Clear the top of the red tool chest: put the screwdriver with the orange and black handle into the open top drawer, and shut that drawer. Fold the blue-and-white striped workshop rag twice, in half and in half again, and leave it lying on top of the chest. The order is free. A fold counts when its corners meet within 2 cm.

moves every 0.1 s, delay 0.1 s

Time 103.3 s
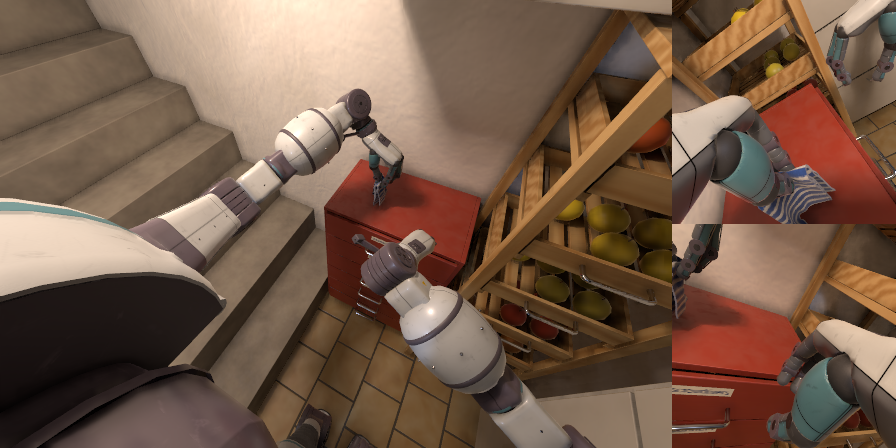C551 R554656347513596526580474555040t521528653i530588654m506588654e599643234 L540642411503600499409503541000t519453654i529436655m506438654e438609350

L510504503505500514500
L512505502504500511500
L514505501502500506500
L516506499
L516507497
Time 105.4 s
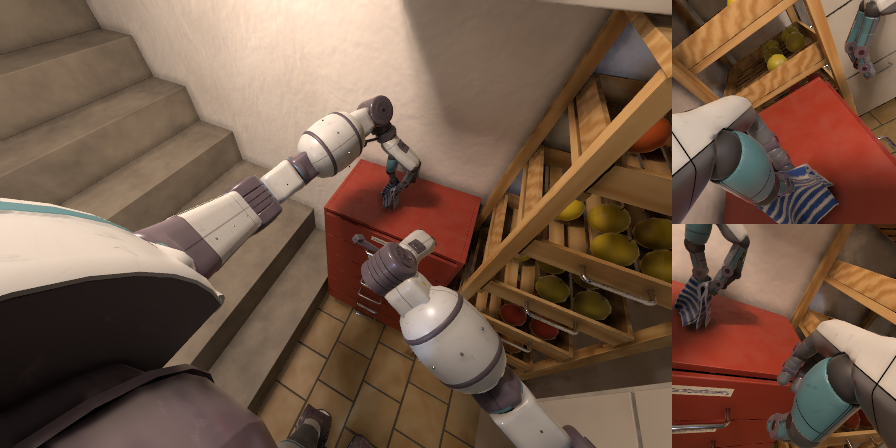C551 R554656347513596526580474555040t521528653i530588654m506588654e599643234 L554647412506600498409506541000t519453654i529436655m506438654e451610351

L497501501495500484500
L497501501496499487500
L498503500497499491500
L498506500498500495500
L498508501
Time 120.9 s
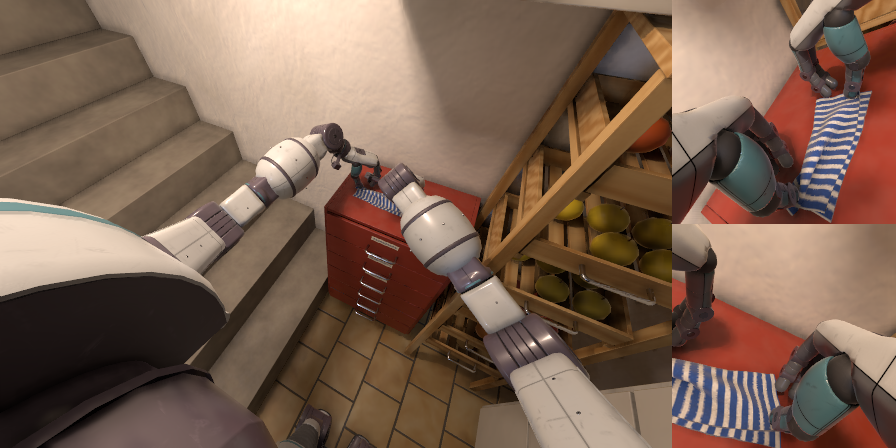C551 R563663406509599510568486572021t521537654i530578655m506578654e589625277 L530663434513599503404514475022t521465654i530422655m506422655e429619341

R501497501 L504495506t499501500
R501491502 L501487502500501500500t499500500
R503488508t499500500 L498485497500506500500t500498500
R505490514t501502500 L497489493500512500500t501497500
R506496518 L496497490500516499500
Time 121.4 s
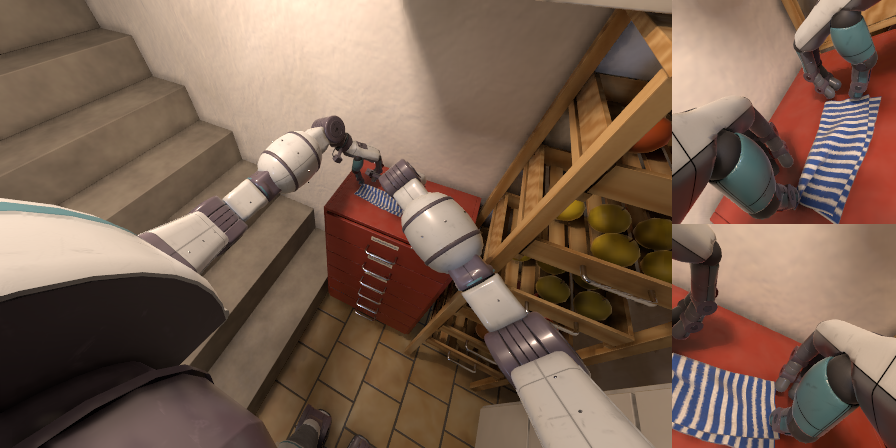C551 R564660407510599510568486572022t520535654i530578655m506578654e589623277 L531659435513599503403514478023t520465654i530422655m506422655e430617343

R507499521e497487514 L496500490500518499500
R508499521 L495502490499518500500
R506499518 L496500490499519501500
R503500509 L496501489499519501500
R501501502 L496500489499519500500
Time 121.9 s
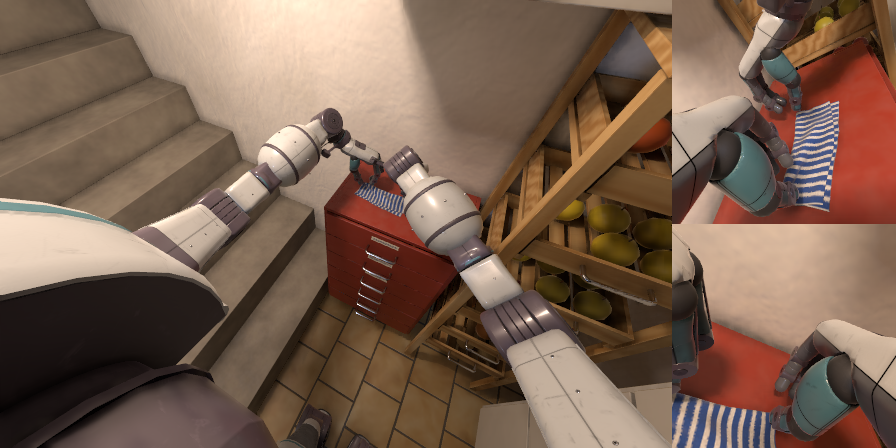C551 R568658419510599510568486572020t521537653i530578655m506578654e586617285 L529657429514599499402514513020t521463654i530422655m506422655e433613347

L496501488499519500500
L496500489499519501500
L496501490499518501500
L496500491499517501500
L497501492499514501500
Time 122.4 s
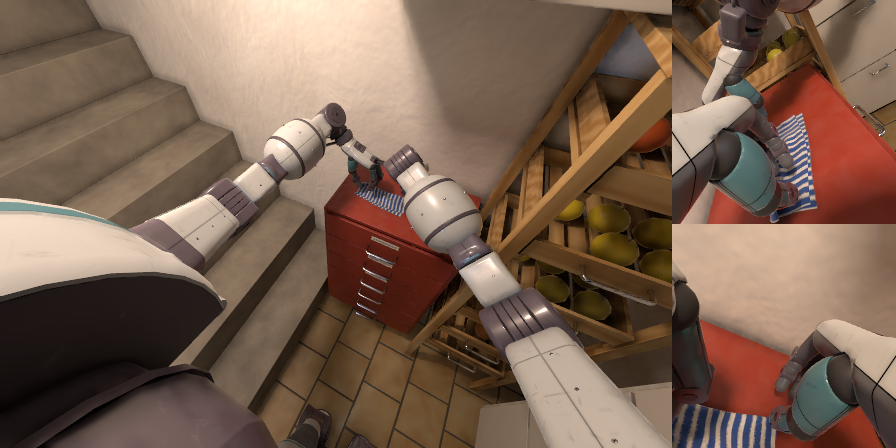C551 R568658419510599510568486572020t521537653i530578655m506578654e586617285 L527657424513599495411514543020t521463654i530422655m506422655e438609350

L498500494499510500500
hold
hold
L500501500500500501500
hold
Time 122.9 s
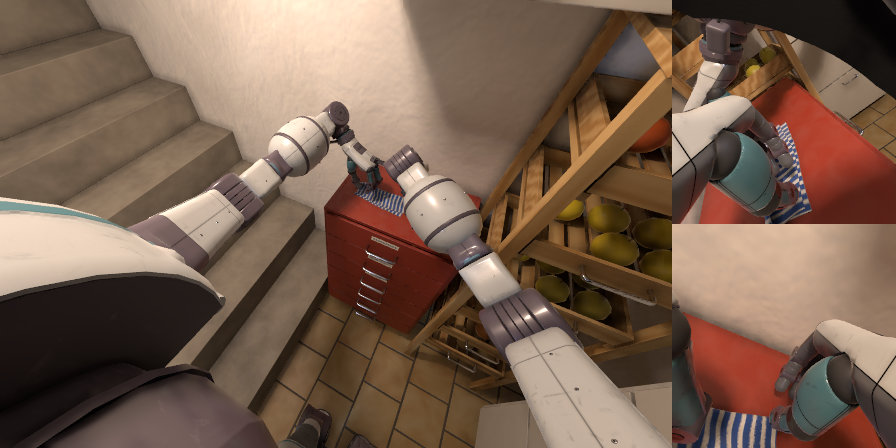C551 R568658419510599510568486572020t521537653i530578655m506578654e586617285 L526657421512599492418515555020t521463654i530422655m506422655e441608352

R500501500 L500501500
R499506501 L502507502
R498510501 L505512503
R498512501 L505514503
R499509501 L503511503
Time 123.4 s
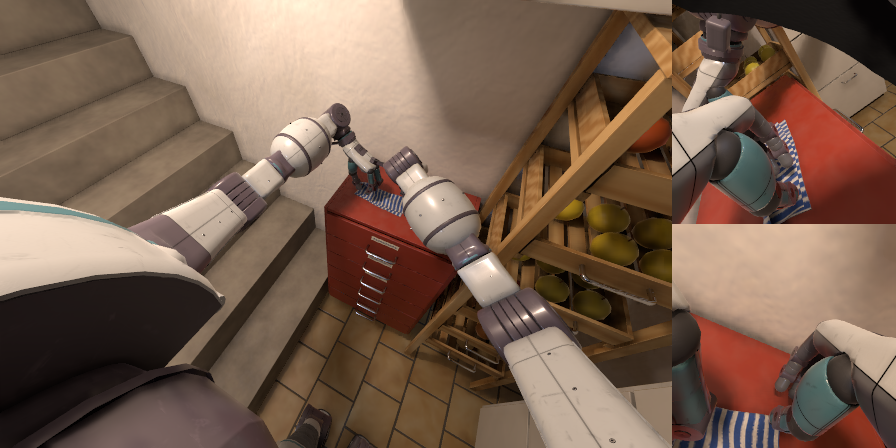C551 R567661419510599510568486572020t521537653i530578655m506578654e585618285 L527661422511599492418514555020t521463654i530422655m506422655e444608352

R499507500 L502510502
R499507499 L501509500
R500505500 L500506499
hold
R501503500 L498504500
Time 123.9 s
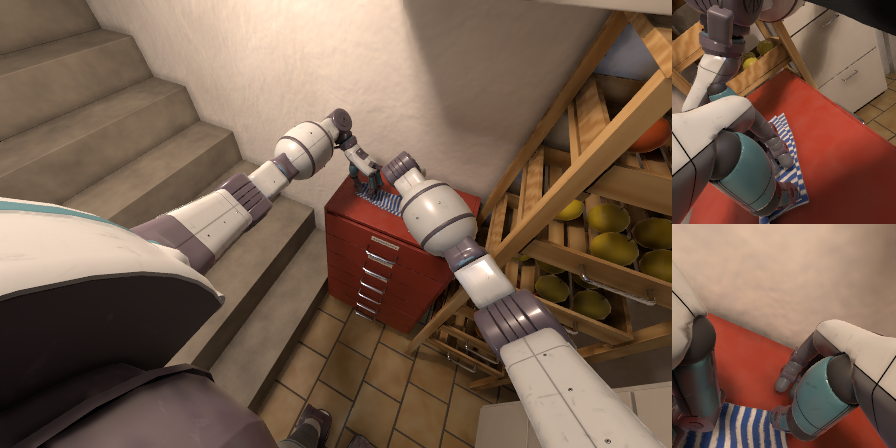C551 R567663420510599510568486572020t521538653i530578655m506578654e584618286 L528664423511599492418514555020t521462654i530422655m506422655e445608352

R502503500 L496504501t501500500
R503503500t500499500 L495503501
R504503500 L495503501
R504503500 L495503502t501504500
R504503500 L495502502
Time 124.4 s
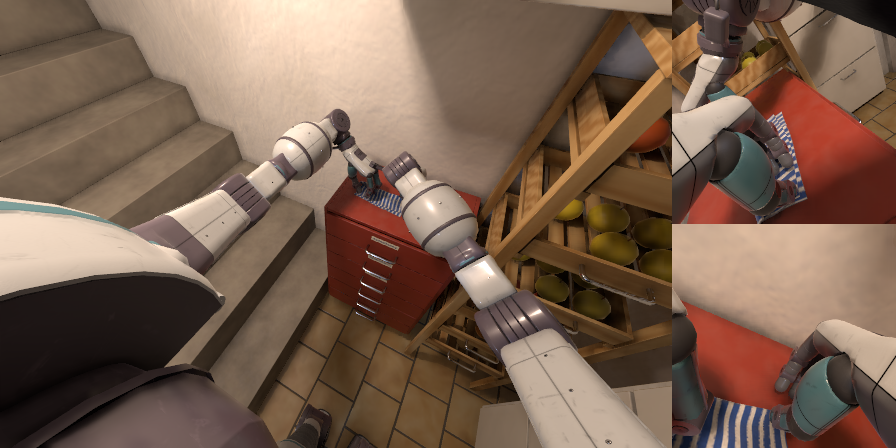C551 R568663419509599510568486572019t522539653i530578655m506578654e585619285 L526664423511599492418513555016t521459653i530422655m506422655e444608352

Rt499498500 L497502501t501506501
Rt499497500 Lt501506501
hold
Rt498497501 Lt501506502
Rt498497501
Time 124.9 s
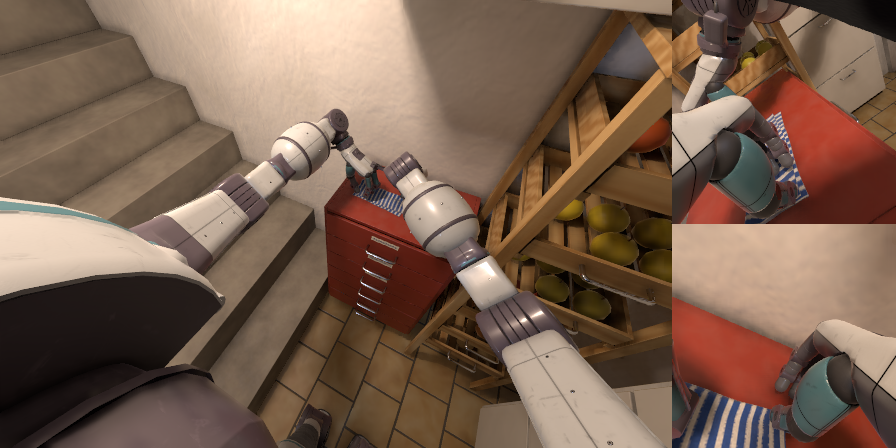C551 R569664419509599510568486572019t522539652i530578655m506578654e585619285 L525664423511599492418514555018t521461652i530422655m506422655e443608352

R500499500t498493501i500504500m500504500 L499500501t501509502i500497500m500496500
R499491498t498488501i500507500m500507500 L499493501t501513501i500493500m500493500
R497483492t499484501i500510500m500510500 L501485500t501518500i500490500m500490500
R494480479502502500500t501492500i500507500e512505488 L507481499501501501500t500515499i500489500m500489500
R491485465503504500500t501498500 L514485496502501502500t499506499i500491500m500491500
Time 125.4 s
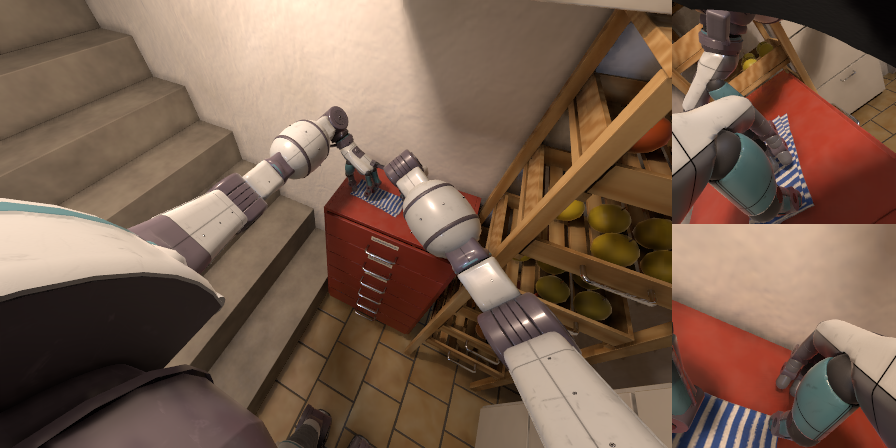C551 R567658416510599511568486572040t520526654i530586655m506586654e588620281 L525660423511599492418513556041t523476654i530414655m506414655e443607352

R489493453503505499500t501503499 L521493493502501503500t499500500
R488498447503506499500 L524498494503501504500t499497500e512496504
R487500446503506499500 L526500495503501505500
R488501446503506499500e508520465 L525499495503501505500
R489503445503505500500e509518465 L524500494503501504500
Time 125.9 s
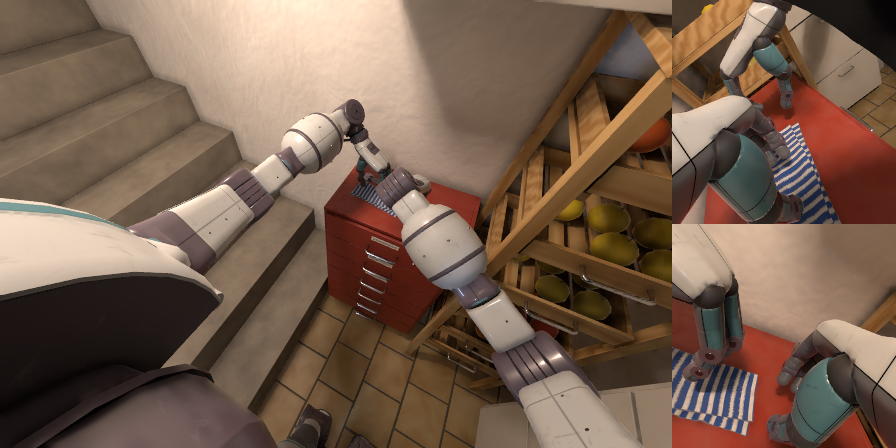C551 R562654391512598518575479563040t521528653i530588655m506588654e593632264 L537657421504600497418505558051t522478653i530407655m506407655e450605354

R490503444502503500500e509518463 L520499494503501503500
R490504444502503500500e508517462 L511500496
R490504445502503500500e507515462
R491504447502502500500e507513462
R492504451502502500500e506511465
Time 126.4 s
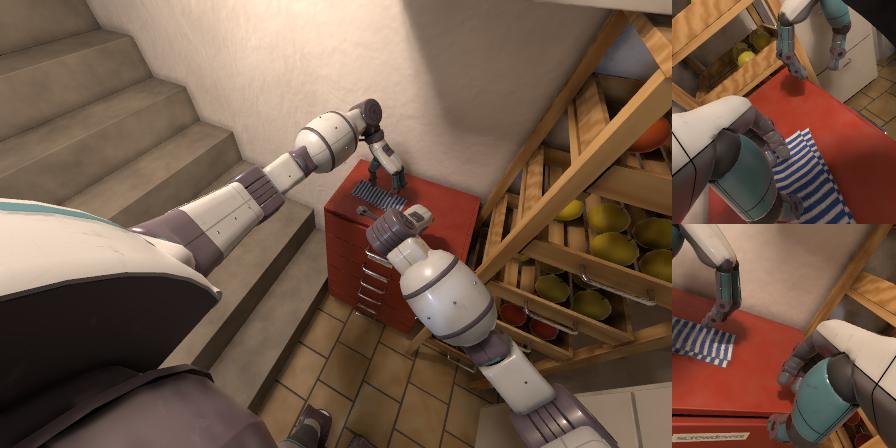C551 R557655365513596524578476557040t521528653i530588655m506588654e597639247 L543656419500600500419500559050t521478653i530407655m506407655e453604355

R494503461e503508473 L500501500
R496502474500501500500e501505482
R497502488e500502492
Re499501498
R499501500
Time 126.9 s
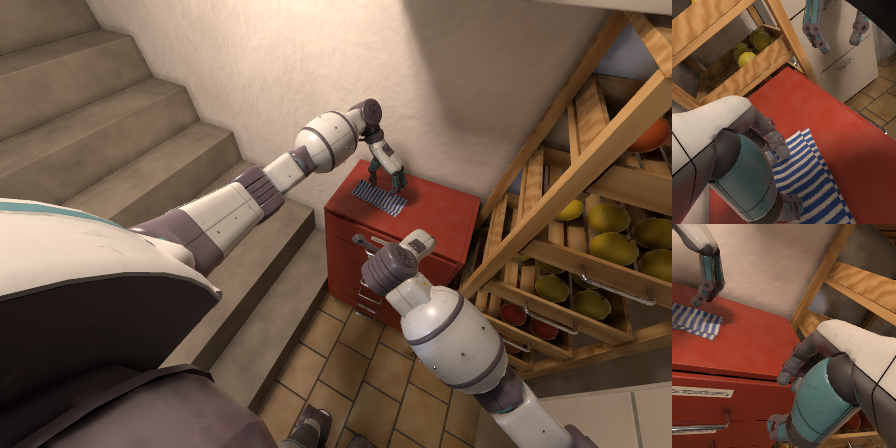C551 R554656347513596526579474555040t521528653i530588655m506588654e599643234 L543656419500600500419500559050t521478653i530407655m506407655e453604355

R500501500
hold
hold
L497506499500502500500
L493514499500504500500
